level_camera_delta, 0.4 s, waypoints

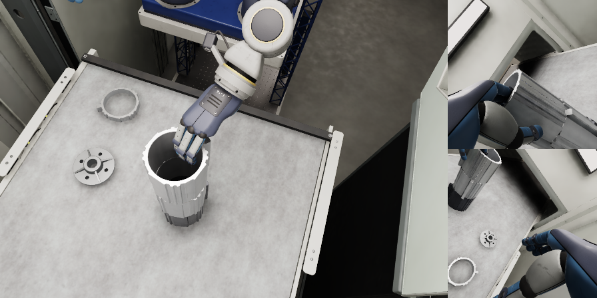R -209 429 529, 0 100 0, -32 0 -95, 81, tips 13 -10 103, 18 89 104, 3 90 105, -11 90 102. L -19 513 248, -19 95 -24, 60 31 74, 29, tips 13 -18 104, 17 -61 105, 3 -59 105, -10 -62 102. Camera 775, 6 90 42, 100 -7 0

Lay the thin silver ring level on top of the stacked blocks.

R498497498500500500500 L501495500499500501504t500502500i501499500m500497500r499500500
